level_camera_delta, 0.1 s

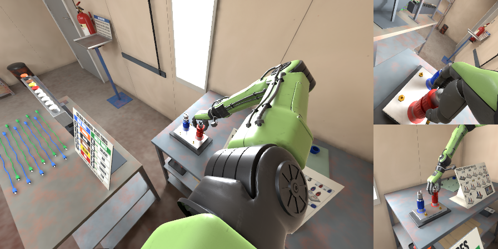R 78 653 530, 1 100 1, -81 0 58, 39, tips 14 18 124, 23 72 125, 7 73 125, -10 41 57. Base. Head -52 50. Camera 1628, 0 77 64, 100 0 0

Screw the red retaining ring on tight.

R501502501497516501485t502513498i499496499m500494498r500500500 B500500500
